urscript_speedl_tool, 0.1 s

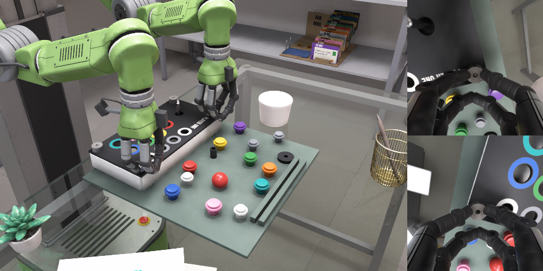R -128 483 625, 0 100 0, 28 0 96, 10, tips 18 -9 147, 18 17 147, -18 6 146, -18 -1 143. L 24 484 838, 1 100 1, 79 -1 61, 10, tips 20 13 146, 18 -13 146, -18 -5 146, -18 2 143. Base. Camera 551, -1 55 84, 100 2 0

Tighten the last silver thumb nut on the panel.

speedl(in_tool([0.007, -0.037, -0.002, 0.02, -0.02, 1.57]), a=5) # right
rq_move(255) # right
set_thumb([0.000, 0.000, 0.000]) # right
set_index([0.000, 0.000, 0.000]) # right
set_middle([0.000, 0.000, 0.000]) # right
set_ring([0.000, 0.000, 0.000]) # right
speedl(in_tool([0.004, -0.025, 0.000, 0.06, 0.02, 1.59]), a=5) # left
rq_move(255) # left
set_thumb([0.000, 0.000, 0.000]) # left
set_index([0.000, 0.000, 0.000]) # left
set_middle([0.000, 0.000, 0.000]) # left
set_ring([0.000, 0.000, 0.000]) # left
set_base([0.000, 0.000, 0.00])
